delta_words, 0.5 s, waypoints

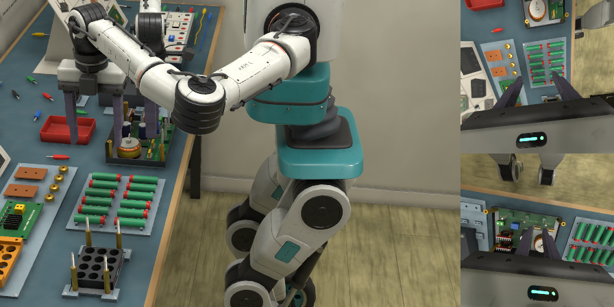R -151 917 1575, 0 100 0, -7 0 -100, 27. L -247 821 1366, 0 100 0, 100 0 -7, 80. Base. Camera 984, 2 53 85, 100 -4 0

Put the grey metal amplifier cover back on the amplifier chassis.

R left 10 up 50 away 70 ccw 15 L down 5 away 40 ccw 1 B500500500
